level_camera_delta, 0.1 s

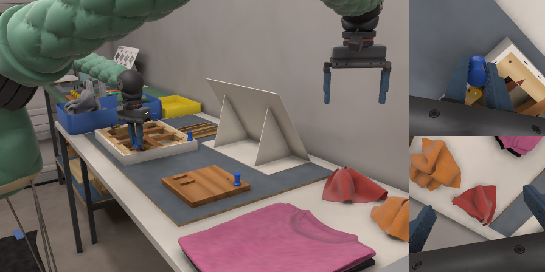R 339 208 901, 0 100 1, -98 0 19, 110. L -256 427 1324, 1 100 0, -86 1 50, 21. Base. Camera 530, -1 30 95, 100 4 0

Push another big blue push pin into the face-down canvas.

R500500500500500500500 L463505522499501500479 B500500500
